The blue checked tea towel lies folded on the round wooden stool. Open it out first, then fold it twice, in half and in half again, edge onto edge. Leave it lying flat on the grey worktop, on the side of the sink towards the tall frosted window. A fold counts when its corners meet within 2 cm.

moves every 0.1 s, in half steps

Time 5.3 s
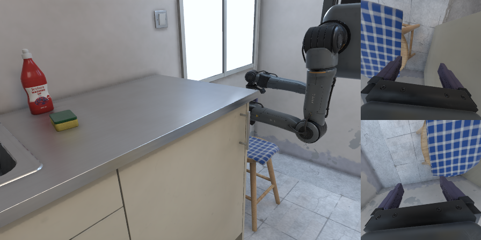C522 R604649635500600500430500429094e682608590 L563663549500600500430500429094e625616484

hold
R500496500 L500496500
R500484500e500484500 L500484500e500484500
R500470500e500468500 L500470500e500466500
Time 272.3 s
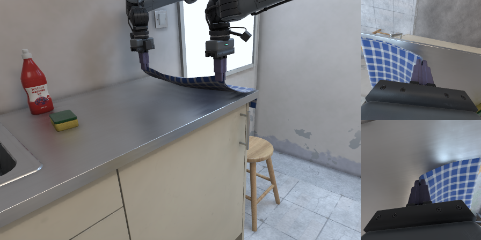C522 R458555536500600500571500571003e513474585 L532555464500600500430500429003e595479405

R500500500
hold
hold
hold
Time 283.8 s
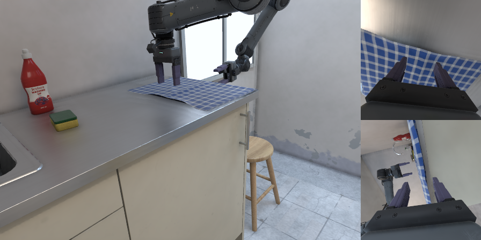C522 R540573548430508429507600504060e616490587 L485561487500600500425500566070e547490436

R511508492491498514500 L483502508500512500500
R509504497496498507500 L493500504
L497500503
hold
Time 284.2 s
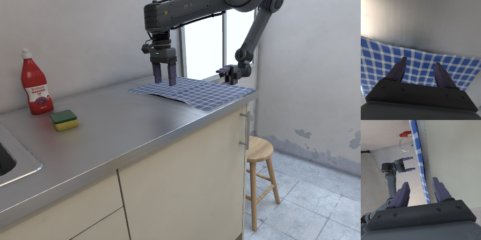C522 R541574547430500428500600500060e609491584 L483561488500600500428500570070e543489436

hold
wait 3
R497500500
hold
hold
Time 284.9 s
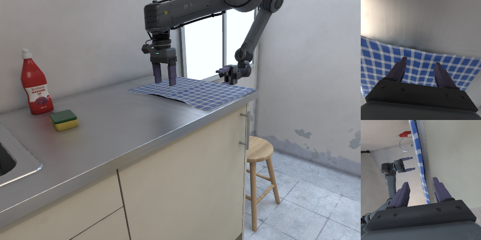C522 R541574547430500428500600500060e609491584 L483561488500600500428500570070e543489436

hold
R486500483501502501503 L501518499500502500497
R471500467500502503497 L500536497501502499495
R467500463499500501500 L496538493500502500505
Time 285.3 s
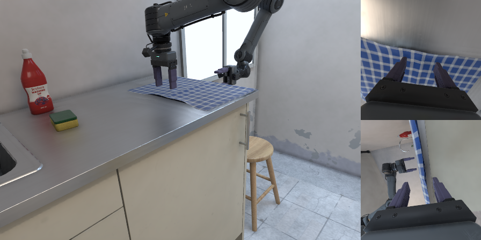C522 R538574544430500429499600500060e608492582 L483565488501600500429500570070e542488435

R469500469 L493534493
R475500474e483506483 L494532494
R479500479e483504486 L494528494
R486498489 L494516497
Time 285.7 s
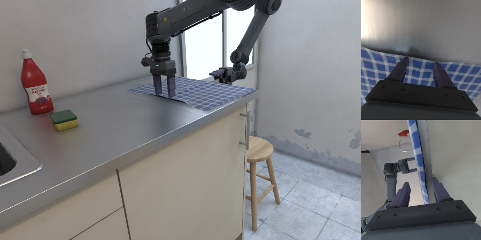C522 R532574538430499429499600500057e604493578 L482572486500600500429500571065e540487434

R497500497
hold
R500500500500500500471
hold
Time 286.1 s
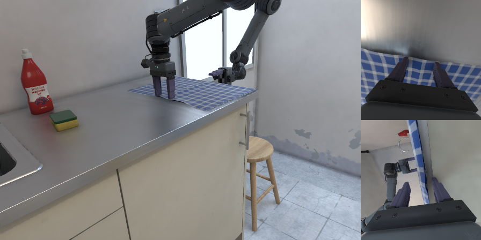C522 R531574537430499429499600500057e604493578 L481573486500600500429500571065e539487433

hold
hold
hold
hold
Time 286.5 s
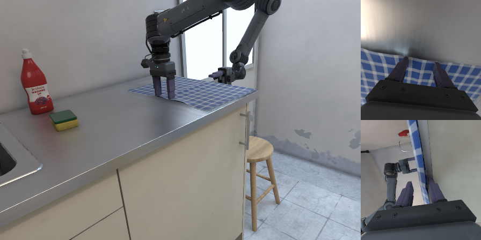C522 R531574537430500429499600500034e604493578 L481573486500600500429500571065e539487433

hold
hold
R500500500500500500472
hold
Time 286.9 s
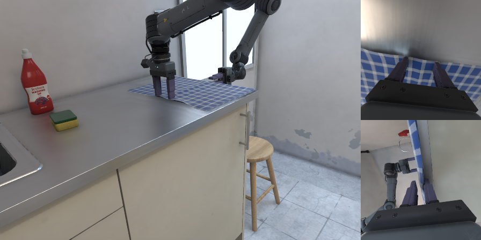C522 R531574537430500429499600500014e604493578 L481573486500600500429500571065e539487433

hold
hold
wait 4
L500502500
L500506500
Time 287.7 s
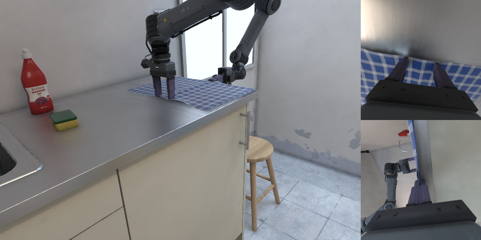C522 R531574537430500429499600500003e604493578 L481573486500600500429500571065e539487433

L500510500
L500510500
L500510500
L501512499
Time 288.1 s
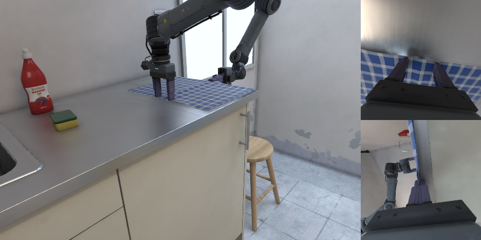C522 R531574537430500429499600500003e604493578 L481574487500600500429500571065e539486434

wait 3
L503510497
hold
hold
L503510497500500500490
L503510497500500500490
L503510497500500500490
hold
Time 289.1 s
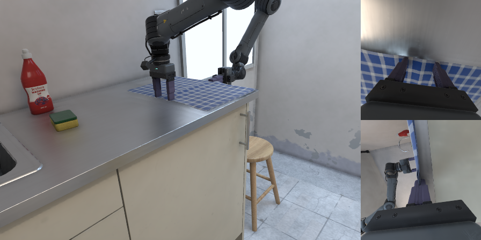C522 R531574537430500429499600500003e604493578 L481574487500600501429500571058e539486434

hold
L504510499500500500490
L504510499500500500490
L504510499500500500490
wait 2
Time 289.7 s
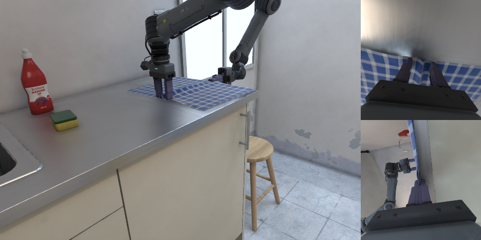C522 R531574537430500429499600500003e604493578 L481574487500600501429500571046e539486434

L506510497500500500490
L506510497500500500490
L504510499499500499490
L504510499499500499490
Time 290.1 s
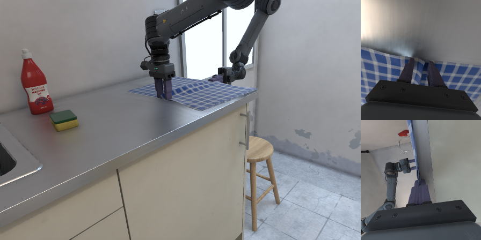C522 R531574537430500429499600500003e604493578 L481574487501600500429500571036e538486434

L506510497500500500490
L506510497500500500490
L506510497500500500490
L506510497500500500490
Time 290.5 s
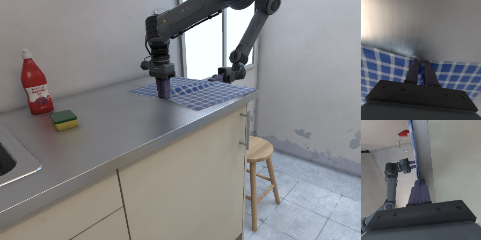C522 R531574537430500429499600500003e604493578 L481574487500600501429499570017e539486434

L506510497499500499491
L506510497499500499492
L506510497499500501494
L506510497499500501495
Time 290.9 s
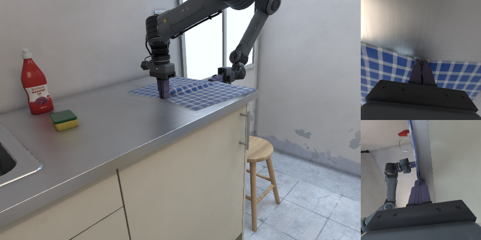C522 R531574537430499429499600500003e604493578 L481574487500600501429499570007e539486434

L506510497499500499500
hold
hold
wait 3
L504510499e480488494
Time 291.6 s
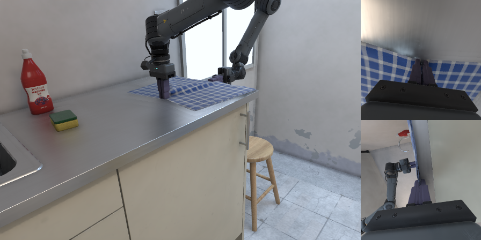C522 R531574537430499429499600500003e604493578 L481574487500600501429500570008e539486434

Le465478492
Le465476492
Le466474494
Le466474497
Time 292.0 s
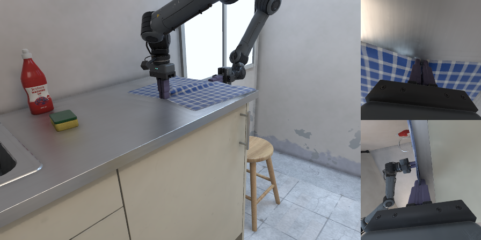C522 R531574537430499429499600500003e604494578 L481574487500600500429500570008e531481432

Le469474500
Le470474501
Le472472502
Le473472504
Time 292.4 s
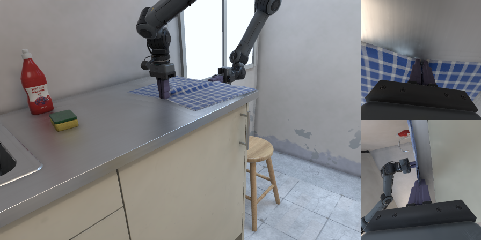C522 R531574537430499429499600500003e604494578 L481574487500600500429500570008e524475432

Le474474505
Le476474507
Le477472508
Le479472510
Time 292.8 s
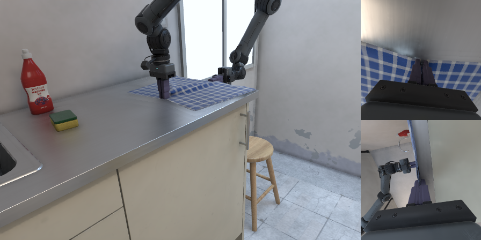C522 R531574537430499429499600500003e604494578 L481574487500600500429500570008e518469433

Le480474511
Le481474513
Le483472517
Le484472518
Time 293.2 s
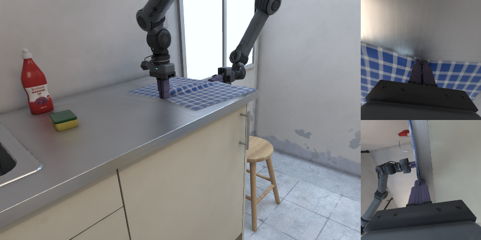C522 R531574537430499429499600500003e604493578 L481574487500600500429500570008e513463435

R501488499 L503500497
R500468497 L503486494e487482490
R500450497 L502470493
R499440496500500500500 L496458493
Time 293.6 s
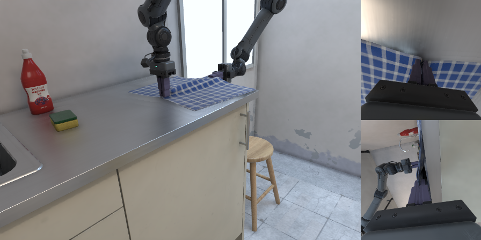C522 R531568537430500429500600500003e614492581 L481571486500600500429500570008e510458433

R499436493 L496452490
R500434489 L500446486
R502432479 L502438479499498501500
R505430473 L506434472
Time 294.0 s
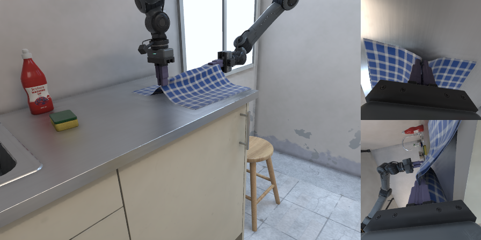C522 R531553534430500429500600500003e629489583 L481559482500600500429500570008e507452424

R510430468500500500500e560486487 L509432466
R515432461e557488481 L515436461
R522434451 L522438454503500500500
R529436447 L529436447506500503500
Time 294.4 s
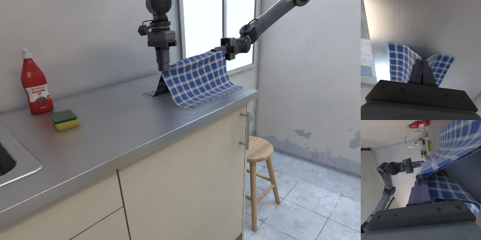C522 R534538525430501429500600501003e642486580 L484544474499600501428499570008e506445410

R533436442 L532436441506500506500
R535438438 L533440440506500506500
R539444437 L539444437504500504500e528462414
R545450434 L545450434504502504500
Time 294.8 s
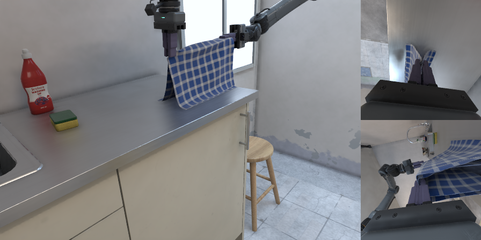C522 R542524512430501429500600501003e654481575 L492530460494600505428492569008e511437390

R549462436 L549462436503502503500
R552472438 L552476438501500501500
R553484440e537478469 L553488440
R556496440e533480468 L556496440
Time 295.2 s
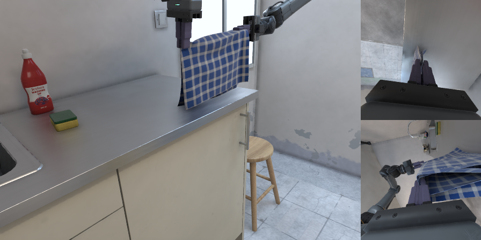C522 R553518498430501429500600501003e663476569 L504524446492599507429490570008e521432373

R559502440e529482472 L559502440
R560504441 L559504443501500499500
R559506443 L557504444
R557506444 L557506444
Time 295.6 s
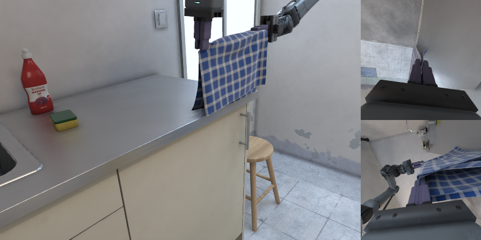C522 R566519484430501429500600501003e670472564 L517524433493599507429490570008e535429361

R550504451 L550506451
R539502465 L537504464
R520502480 L519500479
R507500493 L507500493
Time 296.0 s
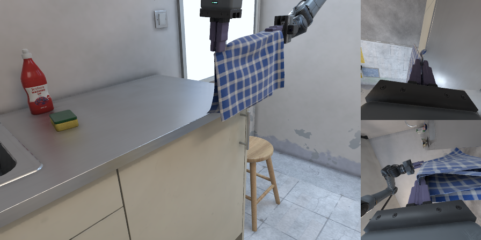C522 R575519476430501429500600501003e672470561 L525525425493599507429490570008e545425354

R501500499 L501500499
hold
hold
hold
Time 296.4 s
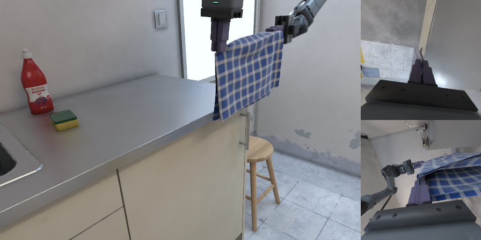C522 R575519476430500429500600501003e672470561 L525525425493599507429490570008e545425354

hold
hold
hold
hold
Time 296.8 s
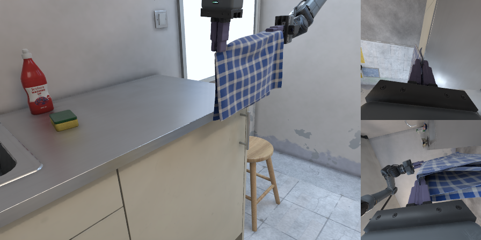C522 R575519476430500429500600501003e672470561 L525525425493599507429490570008e545425354

hold
hold
hold
hold
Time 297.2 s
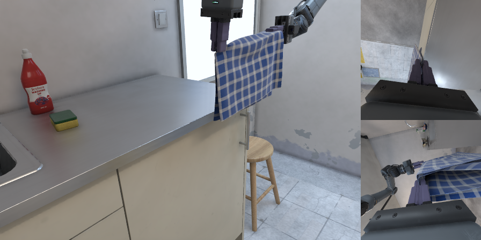C522 R575519476430500429500600501003e672470561 L525525425493599507429490570008e545425354

hold
hold
hold
hold
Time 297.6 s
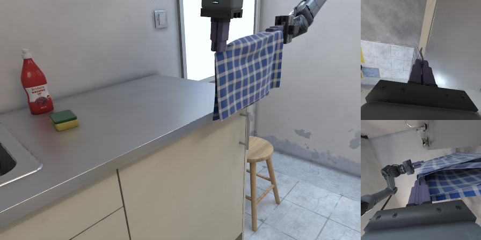C522 R575519476430500429500600501003e672470561 L525525425493599507429490570008e545425354

hold
hold
hold
hold
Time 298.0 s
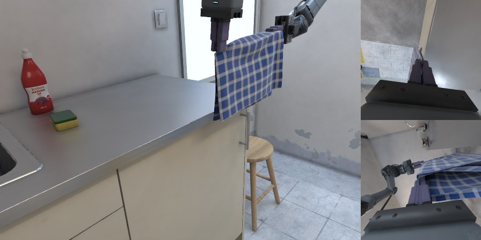C522 R575519476430500429500600501003e672470561 L525525425493599507429490570008e545425354

hold
hold
hold
hold
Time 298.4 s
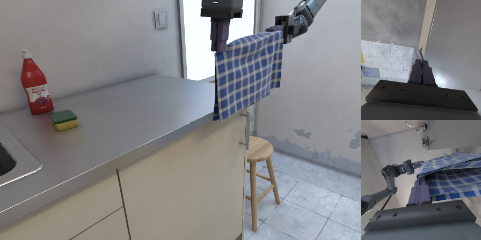C522 R575519476430500429500600501003e672470561 L525525425493599507429490570008e545425354

hold
hold
hold
hold
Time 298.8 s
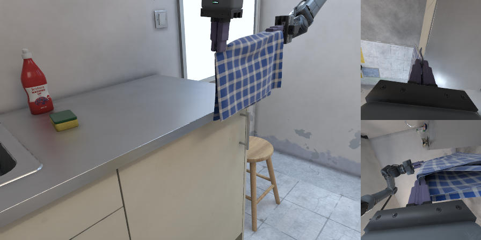C522 R575519476430500429500600501003e672470561 L525525425493599507429490570008e545425354

hold
hold
hold
hold
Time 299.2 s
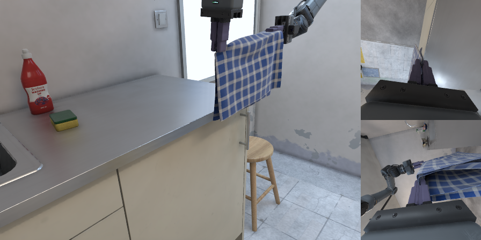C522 R575519476430500429500600501003e672470561 L525525425493599507429490570008e545425354

hold
hold
hold
hold
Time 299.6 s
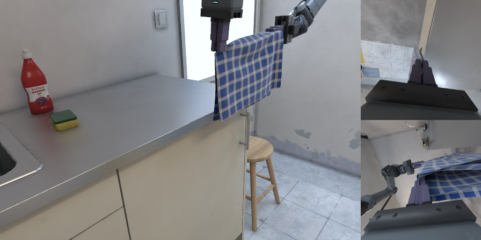C522 R575519476430500429500600501003e672470561 L525525425493599507429490570008e545425354

hold
hold
hold
hold
Le507510499
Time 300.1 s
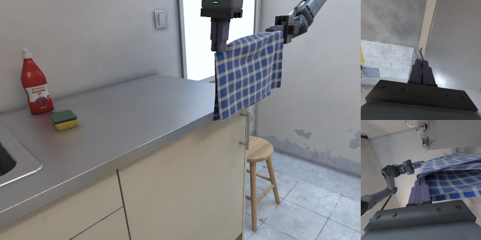C522 R575519476430500429500600501003e672470561 L525525425493599507429490570008e545425354

hold
Le507510499
hold
Le510514499
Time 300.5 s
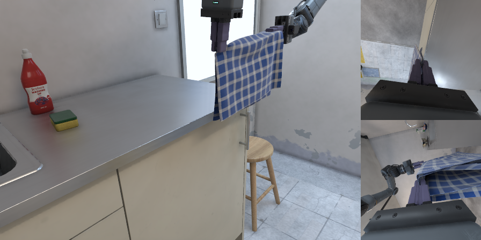C522 R575519476430500429500600501003e672470561 L525525425493599507429490570008e547427353

hold
R500514500497500497500 L501514499499500499500
R499534501492500494500 L497532500494500497500
R499552501489500491500 L500550500493500496500e484542518
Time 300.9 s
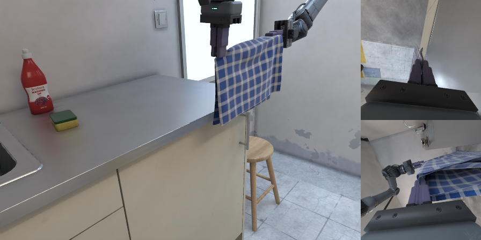C522 R575525476430500429503600496003e671472560 L525530425495600505429493570008e546431355

R497562503487498487500 L499558501493500493500
R493562507486498486500 L493558504493500493500
R481556515485500484500e470528487 L483552514493500493500
R476548524482500481500 L479546521494500494500
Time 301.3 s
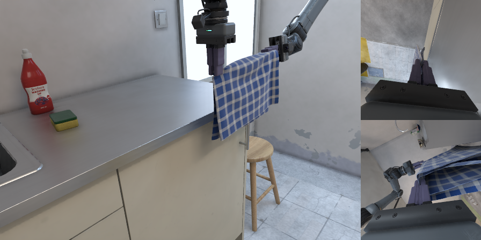C522 R572538478430499429514598485003e664478558 L523543427501600500428501570008e541442361

R470540529478500477500 L470538527493500496500
R463536536476500476500 L464530532493500496500
R458532541476500476500 L460526539496500496500
R457530542478498474500 L458526541496500496500
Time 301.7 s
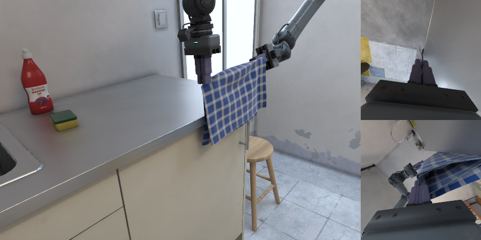C522 R564545487430499429532589468003e657484558 L515550434504600496429506570008e533451371

R457530545478498474500 L458528541496500496500
R456528546476500476500 L458528541496500496500
R454528545476500476500 L457526542494500497500
R453528543476500476500 L458526541494500497500
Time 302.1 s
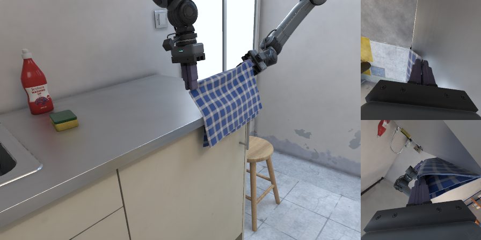C522 R554552496430500428548574453003e648489560 L506556444507599492429511569008e526458385

R454528545476500476500 L457526542496500496500
R456530543476500476500 L458524541496500496500
R456528543476500476500 L458524541496500496500
R456526543476500476500 L456524540496500496500
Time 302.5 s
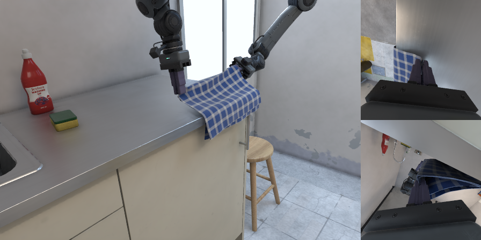C522 R544558506430499429560554441003e637493562 L496562453512599489429516569008e519462400

R456524543478500477500 L457522542493500496500
R456522543479500479500 L457520542493500496500
R454522545480500477500 L457520542494500494500
R456522543478500477500 L457518542494500494500
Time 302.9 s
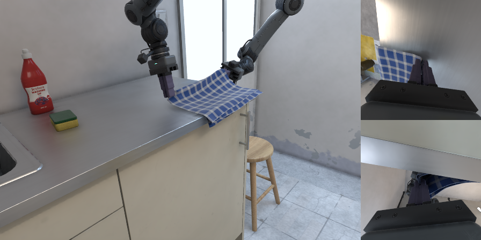C522 R534563516430500429567532433003e624496565 L487566462516597484430523568008e514463420

R456522543479498479500 L457518542493500496500
R466516536483498483500 L464514532494502497500
R480510522490500490500 L479508518
R491508508494500491500 L491506506499500499500
